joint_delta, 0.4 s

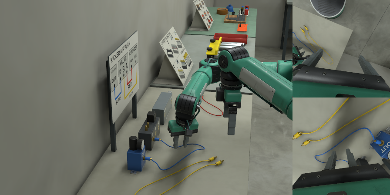R joints 90 9 -91 85 -99 100 -36, 607 12 95, 10 -23 -97, 94 35 1, 30. L joints 135 58 -105 113 -60 103 -125, 459 299 344, 0 0 -100, 0 100 0, 110. Torso joints 606. Base. Camera 632 1483 936, 7 -92 -39, -100 -7 -2

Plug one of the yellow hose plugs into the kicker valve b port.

R524531468581618507898500 L504503497504504503500500 B500500500
